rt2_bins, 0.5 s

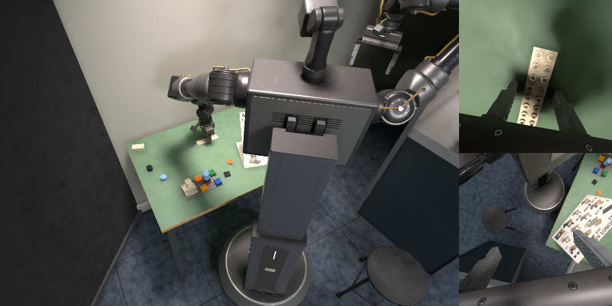R 266 -217 1426, -21 6 -98, 30 95 0, 110. L 446 427 757, 0 0 -100, 80 60 0, 54. Base. Camera -716 118 2022, 64 10 -76, 16 -99 1

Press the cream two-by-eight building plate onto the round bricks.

0 128 128 128 128 128 128 0 129 128 125 128 128 128 130 128 128 128
